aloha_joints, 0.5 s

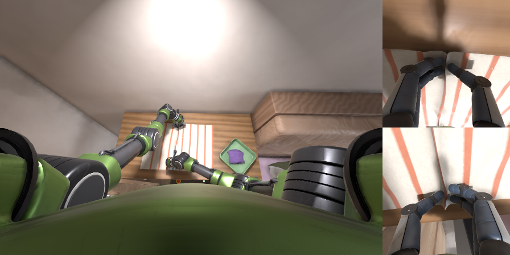R joints -61 -6 76 27 -36 138, 235 119 795, 0 0 -100, -7 -100 0, 8, tips 0 -12 142, 12 13 144, -12 13 144. L joints -6 27 31 45 -65 70, 548 98 794, 0 0 -100, -7 -100 0, 6, tips 0 11 142, 12 -12 144, -12 -12 144. Torso joints 806. Base. Head 0 66. Camera 92 0 1789, 41 0 -91, 0 -100 0
[-0.112, 0.474, 0.538, 0.786, -1.127, 1.219, 0.04, 0.000, 0.011, 0.142, 0.012, -0.012, 0.144, -0.012, -0.012, 0.144, -1.065, -0.101, 1.322, 0.476, -0.627, 2.406, 0.06, 0.000, -0.012, 0.142, 0.012, 0.013, 0.144, -0.012, 0.013, 0.144, 0.806, 0.000, 0.000, 0.000, 0.000, 1.152]

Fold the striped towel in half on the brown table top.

[-0.112, 0.485, 0.518, 0.789, -1.122, 1.213, 0.38, 0.000, 0.034, 0.146, 0.012, -0.032, 0.148, -0.012, -0.032, 0.148, -1.061, -0.097, 1.319, 0.480, -0.632, 2.401, 0.10, 0.000, -0.015, 0.144, 0.012, 0.015, 0.146, -0.012, 0.016, 0.146, 0.806, 0.000, 0.000, 0.000, 0.001, 1.151]
